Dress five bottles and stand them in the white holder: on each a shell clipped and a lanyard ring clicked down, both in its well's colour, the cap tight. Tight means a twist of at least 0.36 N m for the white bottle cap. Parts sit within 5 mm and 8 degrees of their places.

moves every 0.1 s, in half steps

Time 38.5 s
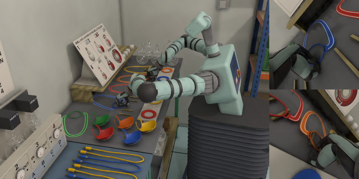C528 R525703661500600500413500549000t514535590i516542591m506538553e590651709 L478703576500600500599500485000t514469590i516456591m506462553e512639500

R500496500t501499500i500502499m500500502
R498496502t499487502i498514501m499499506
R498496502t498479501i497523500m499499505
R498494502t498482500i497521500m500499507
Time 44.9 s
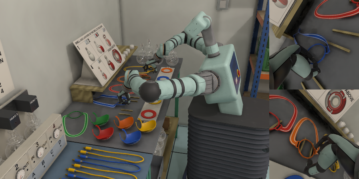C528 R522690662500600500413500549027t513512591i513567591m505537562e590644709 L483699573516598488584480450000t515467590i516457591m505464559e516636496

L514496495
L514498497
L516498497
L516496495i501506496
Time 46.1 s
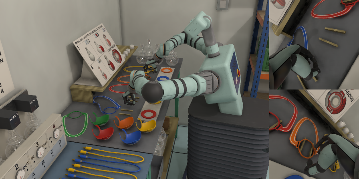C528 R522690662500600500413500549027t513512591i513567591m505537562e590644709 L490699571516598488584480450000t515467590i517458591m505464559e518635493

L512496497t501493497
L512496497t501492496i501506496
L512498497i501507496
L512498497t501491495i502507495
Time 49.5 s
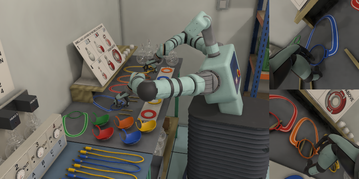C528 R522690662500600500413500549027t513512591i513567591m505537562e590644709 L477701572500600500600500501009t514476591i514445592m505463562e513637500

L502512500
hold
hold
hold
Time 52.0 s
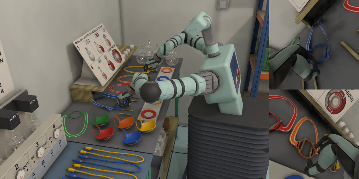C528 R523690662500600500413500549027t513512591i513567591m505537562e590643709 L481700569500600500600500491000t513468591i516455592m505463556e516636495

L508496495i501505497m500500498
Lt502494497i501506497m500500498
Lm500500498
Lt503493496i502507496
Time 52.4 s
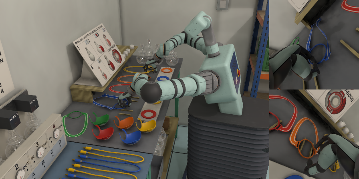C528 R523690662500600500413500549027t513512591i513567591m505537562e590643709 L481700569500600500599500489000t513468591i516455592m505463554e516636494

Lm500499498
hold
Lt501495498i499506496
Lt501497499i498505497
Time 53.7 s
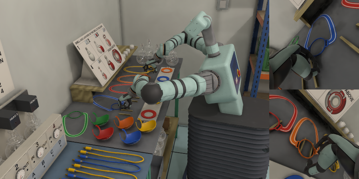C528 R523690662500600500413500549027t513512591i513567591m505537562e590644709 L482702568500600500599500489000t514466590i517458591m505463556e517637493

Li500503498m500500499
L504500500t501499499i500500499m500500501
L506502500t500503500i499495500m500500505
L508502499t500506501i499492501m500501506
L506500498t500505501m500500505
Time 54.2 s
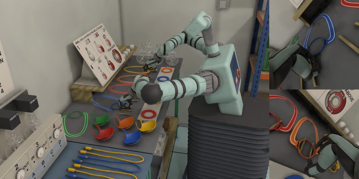C528 R523690662500600500413500549027t513512591i513567591m505537562e590644709 L483703568500600500599500489000t515468590i516454591m505463559e517637493

Lm500500502
Lm500500502
hold
Li500499500
hold
Li499499500
L502496500t500503500i499497500
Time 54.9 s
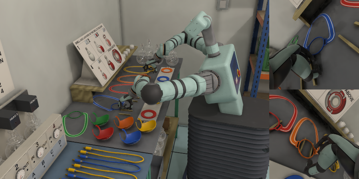C528 R523690662500600500413500549027t513512591i513567591m505537562e590644709 L483703567500600500599500489003t515472591i515449592m505464562e517637493

L502490500t500504500i499496500
L502482502
L500480504
L500484504
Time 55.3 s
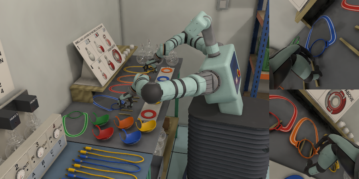C528 R523690662500600500413500549027t513512591i513567591m505537562e590643709 L482700568500600500599500489008t515475591i514445592m505464562e517636493

L495488510500494500500
L489492515500488500500
L487496519500486500500
L487498519500486502500
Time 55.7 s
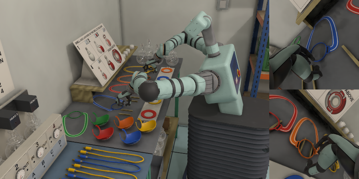C528 R523690662500600500413500549027t513512591i513567591m505537562e590644709 L480699572501600500600499498008t515476591i514445592m505464562e514636498

L489500515500490502500
L491502509500492500500
L496506504
L502510502
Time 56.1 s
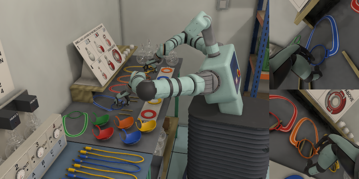C528 R523690662500600500413500549027t513512591i513567591m505537562e590643709 L478701573501600500600499503008t515476591i514445592m505464562e512637502

L502512500
L502510498
hold
hold
hold
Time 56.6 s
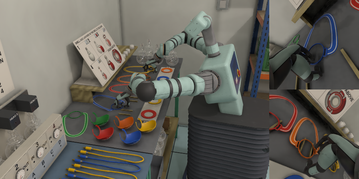C528 R523690662500600500413500549027t513512591i513567591m505537562e590643709 L478703573500600500600500503008t515476591i515445592m505464562e512639502

L502498500
Lt500496500i500503500
Lt500495500i501505500
hold
Li501505500
Li500505500
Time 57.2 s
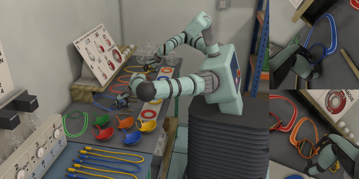C528 R523690662500600500413500549027t513512591i513567591m505537562e590644709 L478703573500600500600500503001t515471591i515450591m505464562e512639502

Li500505500
Lt500498499i500505500
Lt500496500i501504500
hold
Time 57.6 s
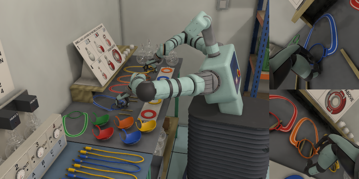C528 R523690662500600500413500549027t513512591i513567591m505537562e590643709 L478703573500600500600500503000t515469591i516456592m505464562e512639502

Lt500500499i500501500
Lt501495496i501506496m500500499
L502500500t502489493i502511492m500500497
Lt502486492i503513490
Lm500500497
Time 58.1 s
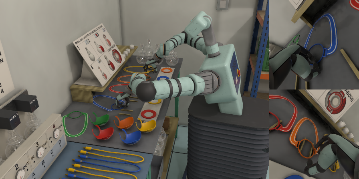C528 R523690662500600500413500549027t513512591i513567591m505537562e590643709 L478703573500600500600500503000t514468590i516456591m506463560e512639502

Lt502486492i503514490m500500497
hold
Lt503486492m500500497
hold
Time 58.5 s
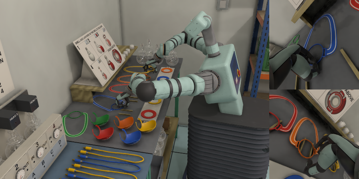C528 R523690662500600500413500549027t513512591i513567591m505537562e590644709 L478703573500600500600500503000t514468590i516456591m506463556e512639502

hold
L504500498500502500500m500500498
L506500500500510500500
L510500503500518500500
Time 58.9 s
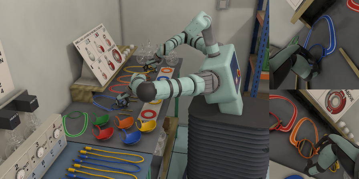C528 R523690662500600500413500549027t513512591i513567591m505537562e590643709 L478703574500600500600500497000t514468590i516456591m506463554e512639501

L514500503500520500500m500499498
L516500503500520500500
L514500503500522500500
L514500501500522500500
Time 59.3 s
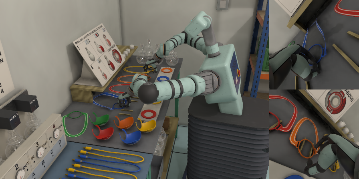C528 R523690662500600500413500549027t513512591i513567591m505537562e590644709 L481703574500600500598500481000t514468590i516456591m506462553e513639498

L514500499500522500500
L514500499500522500500
L514500499500522498500
L516500499500520498500
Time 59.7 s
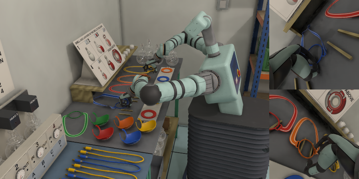C528 R523690662500600500413500549027t513512591i513567591m505537562e590644709 L483703574500600500594500466000t514468590i516456592m506462553e516639495

L516500497500514500500
L514500497500508500500
L514500497
L516500495500504500500
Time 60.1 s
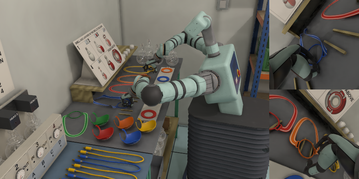C528 R522690662500600500413500549027t513512591i513567591m505537562e590643709 L485703574500600500592500460000t513467590i516456592m506462553e517639493

L518500495
L516500495500504500500
L516500495
L518500495500504498500
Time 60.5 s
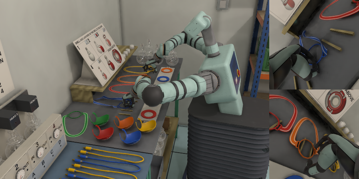C528 R522690662500600500413500549027t513512591i513567591m505537562e590643709 L487703573499600500591501458000t513466590i516455592m506462553e518638491

L520500495t505488493
L520500495500502500500
L520500495498504500500
L520500495
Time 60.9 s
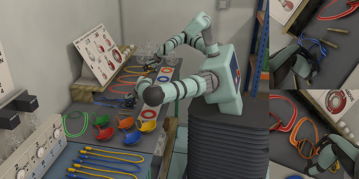C528 R522690662500600500413500549027t513512591i513567591m505537562e591643709 L489703573499600499590500455000t514464589i516454592m506462553e519638490

L522500495500504500500
L522502493t504492495i504517488
L522502493500504498500
L522502495t503491493
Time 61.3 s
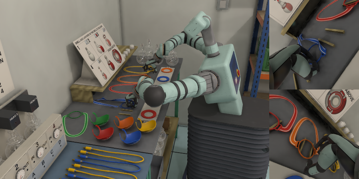C528 R522690662500600500413500549027t513512591i513567591m505537562e591643709 L491703572499600500588500453000t515463589i515453593m506462553e520637489

L520502495t502491493
Li504518489e498496502
Lt502492494
Lt501495496i503515491
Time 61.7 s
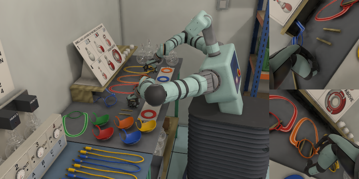C528 R523690662500600500413500549027t513512591i513567591m505537562e591643709 L494703571500600500588500453000t515464588i516458590m506462553e520636489

Lt502491495i503511493m500500501
Lt502490495i503511493
Li503512492
Lt502489494
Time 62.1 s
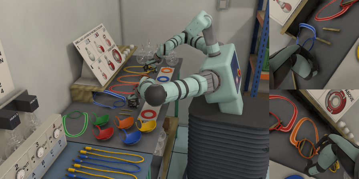C528 R523690662500600500413500549027t513512591i513567591m505537562e591643709 L493703571500600500588500453000t515465589i516459591m506462553e520637489

Lt502488493i503513491
Lt502487493m500500499
R502486500t500501500i500499500 L502492500t502488493i503512491
R500454498500496500500t501507499i501494499m500500499 L502472500t501495497i501505496m500500502
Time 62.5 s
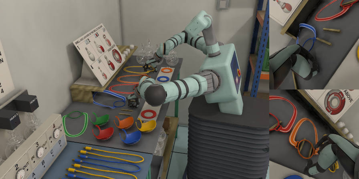C528 R522688662500600500413500549026t513513591i513566591m505537562e591643709 L493702571500600500588499453000t514465589i516459591m506462553e520636489

R491430487500488498500t500502500i500499500m500499500 L502450500500502500500t500505501i499493500m500501506
R462436462502468496500t501508499i501492498m500500499 L502438498t500511502i498487501m500500507
R434452436502448496500t500498500i500501500m500500501 L497436490502504500500i498488501
R413470418504440494500 L488438471502506498500m499500505
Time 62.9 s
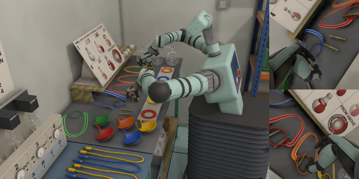C528 R514676654502600502404502527018t513518590i514561590m505536562e584639705 L493691571500600500587500451004t514473590i515448592m506463559e524631486

R405482410506436496500i499504501 L481442455502508498500
R406486406506436498500 L477452444502508498500
R410486404508436499500 L474460440504504498500
R414490400508436501500 L472468442502502500500
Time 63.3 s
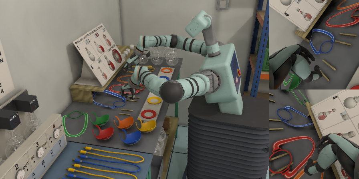C528 R490673631504599510404507473024t513514590i513565591m505537563e565643687 L487680557502600503585500447009t514476591i515445592m505463563e536627477

R422496399504440502500 L471472446502504500500
R432506400504444506500 L471476452
R444516404503448508500 L475478456
R455528415501456510500 L476478460500502502500
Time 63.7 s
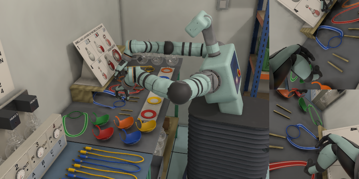C528 R475675610498599513423507437024t513514590i513565591m505537563e553646663 L480675547502600504584500445009t514476591i515445592m505463563e543626473

R466540432499464514500 L480482465
R479550459499474514500 L484486469498502502500
R487556481499482512500 L486488475496504502500
R492552496 L489490481494506502500e496508500
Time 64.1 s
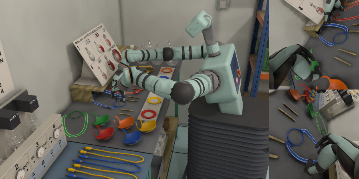C528 R470687601487599512435501424024t513514590i513565591m505537563e551653653 L476673540501600502582500443009t514476591i515445592m505463563e545625472

R498538502 L493494486494506504500
R502518502 L497496492
hold
hold
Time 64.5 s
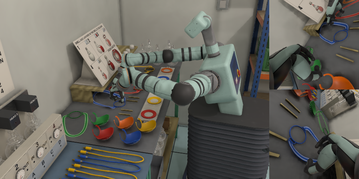C528 R469691601487598511435500424024t513514590i513565591m505537563e551657653 L475672538499600500581500441009t514476591i515445592m505463563e546626471

hold
hold
R502498500
L504496502
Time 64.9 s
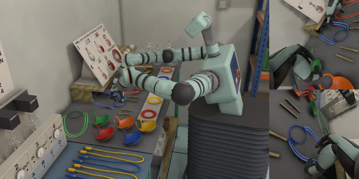C528 R469691601487598511435500424024t513514590i513565591m505537563e551657653 L475673538499600500581500441009t514476591i515445592m505463563e546626471

L504496502
hold
hold
R502508504
R500522504
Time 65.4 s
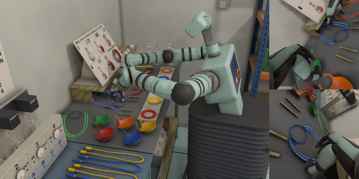C528 R469693602487599511435500424024t513514590i513565591m505537563e551658653 L475672538499600500581500441009t514476591i515445592m505463563e546626471

R500526504
R500524506
R500524506
R500524504
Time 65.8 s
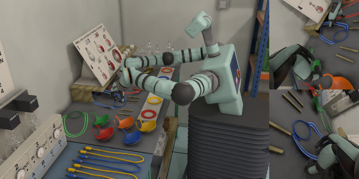C528 R468699603487599511435500424024t513514590i513565591m505537563e551661652 L475672538499600500581500441009t514476591i515445592m505463563e546626471

R500524504
R500524504
R502514502
R504502502
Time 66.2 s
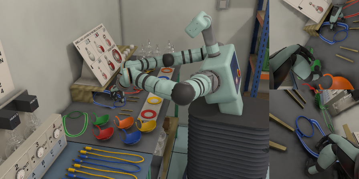C528 R467703603487598511435500424024t513514590i513564590m505537563e552663651 L475672538499600500581500441009t514476591i515445592m505463563e546626471

hold
Ri500500501
Ri500500502
Rt500500501
Rt500502501i500498502
Rt500504500i500496501
Ri501495501
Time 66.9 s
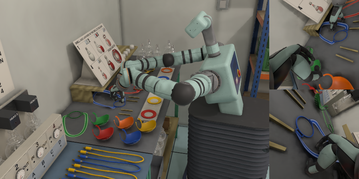C528 R467703603487598511435499424022t513515591i513564591m505537563e551663651 L475672538499600500581500441009t514476591i515445592m505463563e545626471

Rt501504500
Ri501495500
R506500504i500495500
Rt499496500
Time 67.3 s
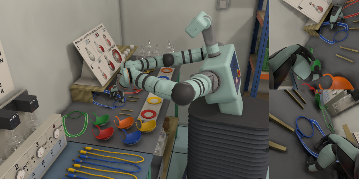C528 R467703603487598511435500424016t514519591i514559591m505537563e552663651 L475673538499600500581500441009t514476591i515445592m505463563e545626471

Ri500496501
Ri500496501
Rt500498500i500496501
Ri500496501
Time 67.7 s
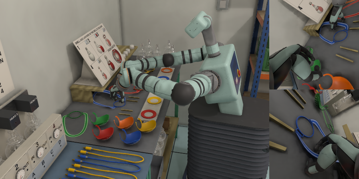C528 R467703603487598511435500424018t513515591i515555591m505537563e552663651 L475672538499600500581500441009t514476591i515445592m505463563e545626471

Ri500495501
hold
Ri500495500
Ri501495500
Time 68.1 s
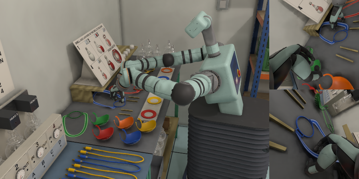C528 R467703603487598511435500424016t513515591i515550591m505537563e552663651 L475672538499600500581500441009t514476591i515445592m505463563e545626471

hold
Ri500496501
R504498502i500496501
Ri500496501
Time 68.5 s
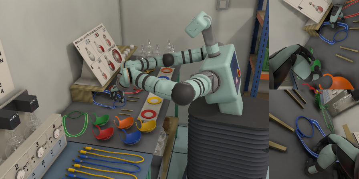C528 R467703603487598511435500424013t513515590i516545591m505537563e551663651 L475672538499600500581500441009t514476591i515445592m505463563e545626471

Ri501496500
Ri501496500
Ri501496499
Ri500496499
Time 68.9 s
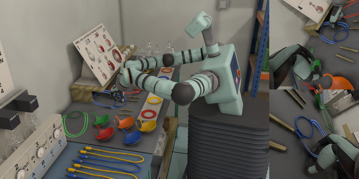C528 R467703603487598511435500424011t513515590i517541591m505537563e551663651 L475672538499600500581500441009t514476591i515445592m505463563e545626471

Rt501510498i501493496m500500499
Rt502521493i503486488m500500497
Rt504531486i506480479
Rt504527485i505483481m500500497
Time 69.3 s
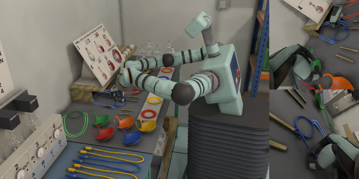C528 R467703603487598511435500424000t514528587i518534587m505537560e552663651 L475673538499600500581500441009t514476591i515445592m505463563e545626471

Rt503522489i504484484m500500497
Rt503516492i503487486
Rt505509497i501494494m500500497
Ri500500502
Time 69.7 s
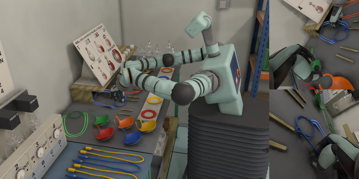C528 R467703603487598511435500424000t510535586i519526581m505537557e552663651 L475672538499600500581500441009t514476591i515445592m505463563e546626471

Rt506510495i500498500m500500497
Rt507513492i501496496
Rt508516489i502493493m500500498
Rt508517488i502492491m500500498
R506496502t508518487i502492491m500501498
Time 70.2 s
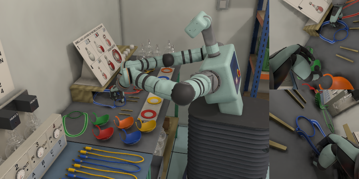C528 R467703603487598511435500424000t510538586i519526581m505537554e552663651 L475672538499600500581500441009t514476591i515445592m505463563e546626471

Rt508517486
hold
Rt509513489i501497499
Rt507509493i500501506
